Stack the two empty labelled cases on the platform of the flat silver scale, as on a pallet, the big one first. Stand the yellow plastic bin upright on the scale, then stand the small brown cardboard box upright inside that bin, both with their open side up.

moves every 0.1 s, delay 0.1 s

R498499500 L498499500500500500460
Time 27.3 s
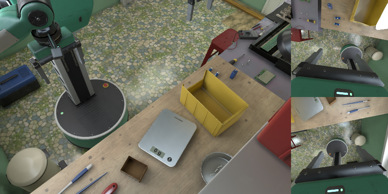C556 R435627364500600500424500436110e354607337 L553638450500600500424500435110e542622534

L500500497500500500460
L502501492499500499460e501497494
L505504487498501498469e501494493
L507506482497501498500e501491491
L510508477497501498500e502492486
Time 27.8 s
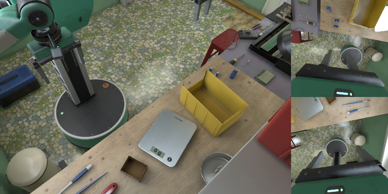C556 R435627364500600500424500436110e354607337 L555639446501600498423500436049e542621532

L511509473497501497500e503496481
L513511470496501497500e503499479
L514513469495501497500
L516514468495501496500
R499499501 L516516466495502496500
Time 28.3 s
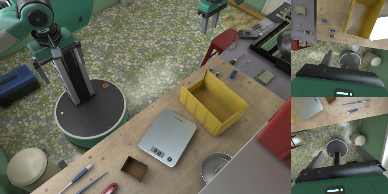C556 R435627364500600500424500436110e354607336 L562645431505600492422499437049e543619524

L516518464495502496500
L517519463495501496500
L517520465495501496500
L516521467494502496500
L515522469494502496500
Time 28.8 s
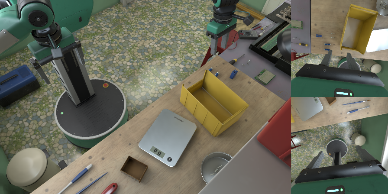C556 R436627364500600500424500436110e354607337 L571656411511598483420498440049e543623510

L514523471495501496500
L513524474495501496500
L511525477496501496500
L509524481496501497500
L507521485496501497500
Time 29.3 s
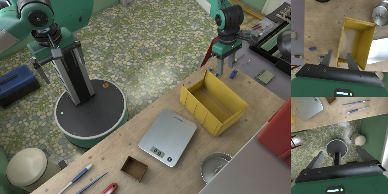C556 R435627364500600500424500436110e354607337 L578669397516596475419498442049e542629500

L504516490
L502513493498500498500
L501508496
hold
L499499500
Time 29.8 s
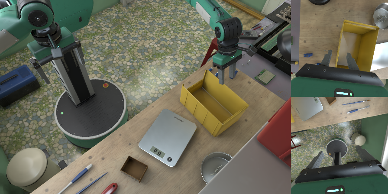C556 R435627364500600500424500435110e354607337 L580676393518594471418498442049e541634497

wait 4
L498498501
hold
L498498501
hold
hold
L500503500
L501509498
L502515497
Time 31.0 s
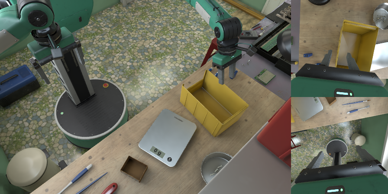C556 R435627364500600500424500436110e354607337 L580676392518594471418498442049e541634497

L503519496499501500500
L504522495
L505523494e497507487
L504523494
L503521494
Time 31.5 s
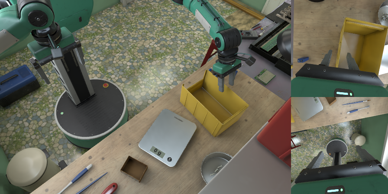C556 R435627364500600500424500436110e354607337 L582687390518594470418498443049e540638494

L502517496
L502512498
L501506499
hold
L499499501
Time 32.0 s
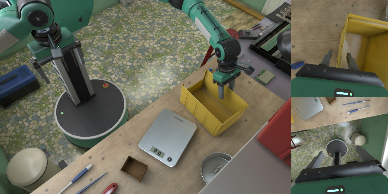C556 R435627364500600500424500435110e354607337 L584696387518594470418498443049e539641490

hold
L499499501500500500460
L499499501500500500460
L499499501500500500461
hold
hold
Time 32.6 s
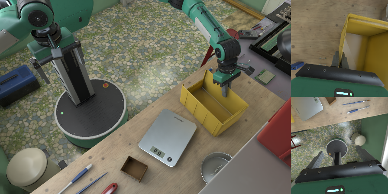C556 R435627364500600500424500436110e354607337 L584696387518594470418498443002e539642490

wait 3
L498495501
L498491500
L498486500
L498482500
L498478500
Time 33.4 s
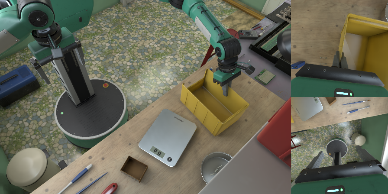C556 R436627364500600500424500436110e354607337 L584694387518594471418499443003e539641490

L497477500
L494477498
L491477497
L486478494499498500500
L481482493499495501500
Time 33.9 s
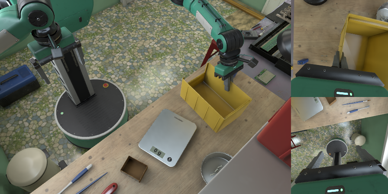C556 R436627364500600500424500435110e354607337 L582683387518594471418498443003e539636490

L477486491499494501500e499493491
L475489490500494501500e498493490
L473492489500494500500
L472495488499494501500
L471496487499494501500
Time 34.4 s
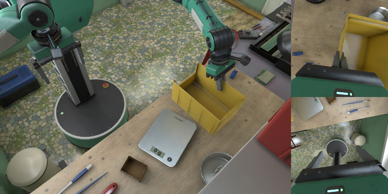C556 R435627364500600500424500436110e354607337 L571677382522594473424499435003e539633488

L472497488499494501500
L472498488499494501500
L471499488499494501500
L471500488500495500500
L472501488500495501500e494498482
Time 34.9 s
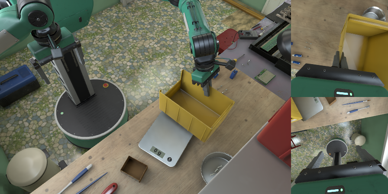C556 R435627364500600500424500436110e354607337 L557677375524594475432498427003e537634482

L474501487499495501500
L477500488499494500500
L477500488499495500500
L478501489499495501500
L481503490
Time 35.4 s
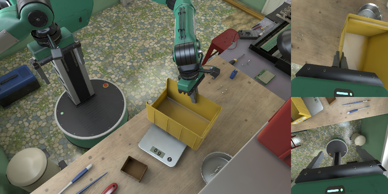C556 R435627364500600500424500436110e354607337 L544679368527594478440498420003e534634474

L483504490499498501500
L485504492
L487505494
L492505497499500500500
L496505499
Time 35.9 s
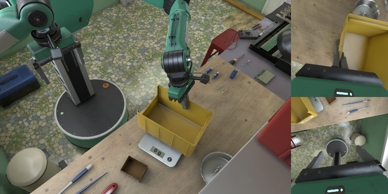C556 R435627364500600500424500435110e354607337 L536681363527594479443498418003e531636468

hold
hold
L499498501
hold
hold
L499500501
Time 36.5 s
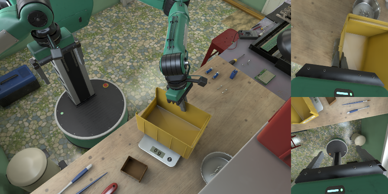C556 R435627364500600500424500436110e354607337 L535684363527594479443498418003e530637468

L499502501
L499504501
L499504501
L499504502
L499503502
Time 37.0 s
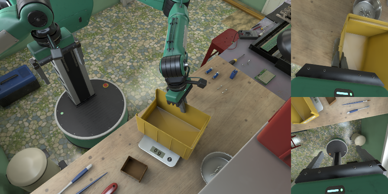C556 R435627364500600500424500436110e354607337 L535686363527594479443498418003e530638468

L499504502
L499504501
L499504501
L499502501
L499502501
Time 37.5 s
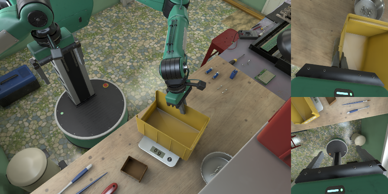C556 R435627364500600500424500436110e354607337 L535689363527594479443498418003e530640468

L499501501e499498496
hold
L499499501
hold
L499500502
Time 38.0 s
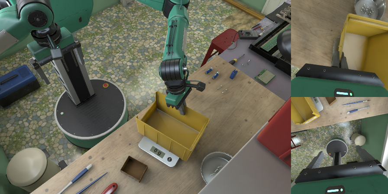C556 R435627364500600500424500436110e354607337 L535691363527594479443498418003e530639468

L499500502
hold
L500499501
L500499500
L499500500
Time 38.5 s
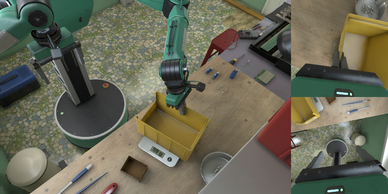C556 R435627364500600500424500436110e354607337 L535691363527594478443498418003e530640468

hold
L499498501
hold
hold
hold
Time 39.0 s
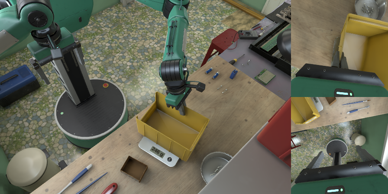C556 R435627364500600500424500436110e354607337 L535691363527594478443498418003e530640468

hold
hold
L499499501500500500540
L499499501500500499540
L500499501500500500540
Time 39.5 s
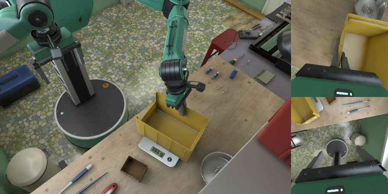C556 R435627364500600500424500436110e354607337 L535691363527594479443498418019e530640468

hold
hold
hold
hold
hold
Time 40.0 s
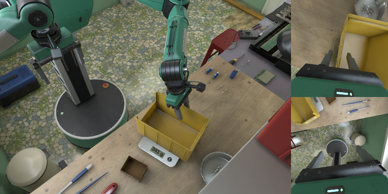C556 R435627364500600500424500436110e354607337 L535691363527594479443498418049e530640468

L497492503
L495485505
L493477507
L492472508
L490466509
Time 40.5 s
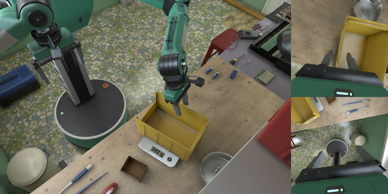C556 R435627364500600500424500435110e354607337 L533685365527594478443498418049e531638469

L490462510
L490459513e503481502
L491458518e505478507
L497461528501501499500
L503467537501502500500
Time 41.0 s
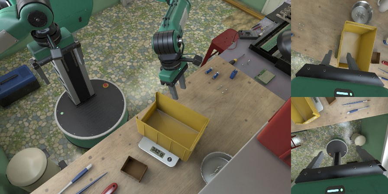C556 R435627364500600500424500436110e354607337 L529665372527594478443498418049e533629473

L510473544501503500500
L514482547501504500500
L516488549501505500500
L518491550500505500500e510499549
L517494548501504500500e508500548
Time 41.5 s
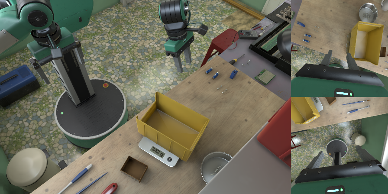C556 R435627364500600500424500436110e354607337 L535654394527594478437499422049e540625492

L516495545501504500500e504499544
L515496541501504500500
L515496539501503500500
L514496534501503500500
L512497530501503500500
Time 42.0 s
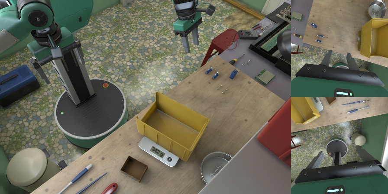C556 R435627364500600500424500436110e354607337 L544652416525594477432500427049e543625516

L509497523
L506498517500501500500
L503499509500501500500
hold
hold
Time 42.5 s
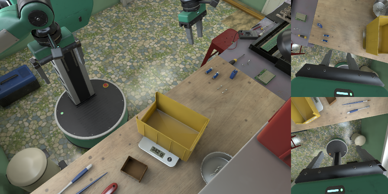C556 R435627364500600500424500436110e354607337 L549651425525594476430500429049e543625528

hold
hold
hold
R502501498500502500500
R506502494500504500500e502496501
R509504490500505500500e500490502 L499499501
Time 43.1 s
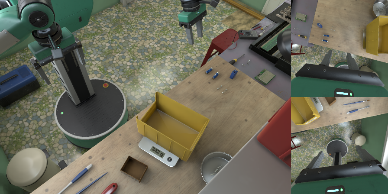C556 R436627363500600500422500437110e354607336 L549651425525594476430500429049e543625528

R511504488500506500500e501486503
R514506487500508500500e504485504
R517508485500509499500e506486504
R519510482499510499500e509488504
R520511480499511500500e513494503
